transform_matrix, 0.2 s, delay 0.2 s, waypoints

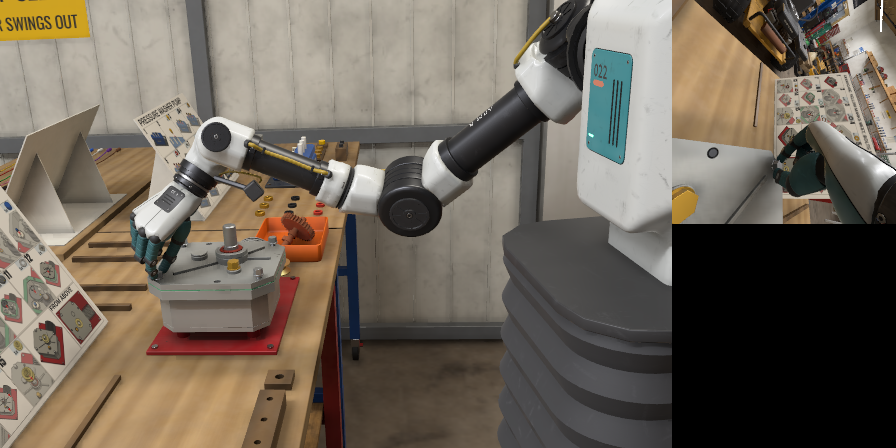R 614 -379 1019, 28 -23 -93, 65 76 1, 0, tips 15 36 124, 18 58 126, 6 43 72, -9 40 63, -21 40 57. Base. Camera 421 695 1442, -8 -94 -32, -99 10 -4
matrix: -0.705 0.651 0.281 0.614 0.608 0.759 -0.235 -0.379 -0.366 0.005 -0.931 1.019; gripper: 0.000; thumb: 0.015 0.036 0.124; index: 0.018 0.058 0.126; middle: 0.006 0.043 0.072; ring: -0.009 0.040 0.063; little: -0.021 0.040 0.057
base: 0.000 0.000 0.000

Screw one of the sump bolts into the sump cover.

matrix: 0.011 1.000 0.007 0.614 0.992 -0.010 -0.122 -0.379 -0.122 0.008 -0.992 1.019; thumb: 0.017 0.051 0.118; index: 0.019 0.040 0.118; middle: 0.007 0.043 0.067; ring: -0.010 0.040 0.059; little: -0.021 0.041 0.054
base: 0.000 0.001 0.000
